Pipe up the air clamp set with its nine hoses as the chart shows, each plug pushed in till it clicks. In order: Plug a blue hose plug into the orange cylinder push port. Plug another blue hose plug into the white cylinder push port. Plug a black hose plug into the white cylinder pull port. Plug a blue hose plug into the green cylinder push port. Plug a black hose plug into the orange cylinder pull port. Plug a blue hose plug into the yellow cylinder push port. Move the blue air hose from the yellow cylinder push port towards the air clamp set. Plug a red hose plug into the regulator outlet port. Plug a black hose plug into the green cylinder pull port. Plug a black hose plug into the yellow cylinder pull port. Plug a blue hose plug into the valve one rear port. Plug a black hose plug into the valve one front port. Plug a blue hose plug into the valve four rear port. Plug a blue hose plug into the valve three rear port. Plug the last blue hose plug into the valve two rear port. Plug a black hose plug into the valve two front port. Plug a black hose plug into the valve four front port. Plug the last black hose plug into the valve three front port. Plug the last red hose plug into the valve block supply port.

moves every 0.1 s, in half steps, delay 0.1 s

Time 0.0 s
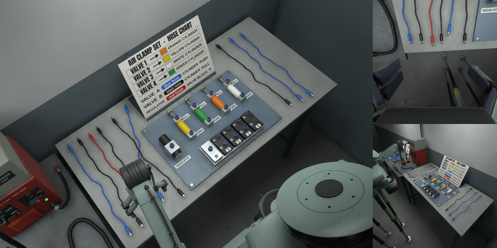C561 R453787338500600500582500558120e498765271

hold
B500499500
B500497500
B501494501
B501491502
B501488502
B501485502
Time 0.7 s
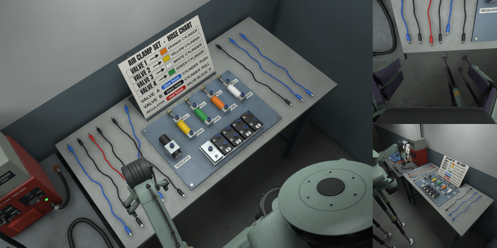C561 R454787339500600500581500558120e500765272

B502481502
B502478503
B502476504
B502474504
B503472504
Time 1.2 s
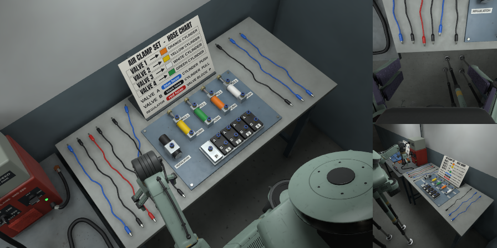C561 R462787345500600500581500559120e508765278

B503468504
B503466505
B504464505
B504462506
B504461506
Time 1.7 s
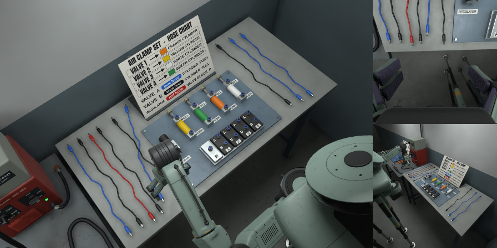C561 R474787353500600500580500560120e521765287

B504460506
B504457506
B504456506
B504456506
B505454507
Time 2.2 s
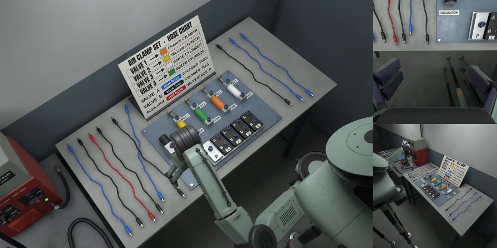C561 R489787366500600500579500562120e537765300

B505454507
B504454507
B504454506
B504454506
B505454507
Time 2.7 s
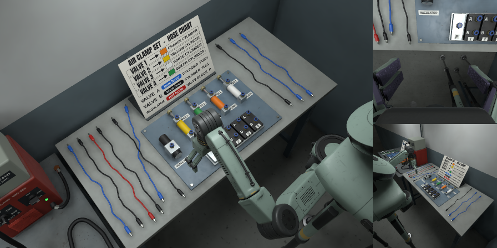C561 R505787379500600500577500564120e555765315

B505454507
B504455506
B504455506
B504457506
B504458506
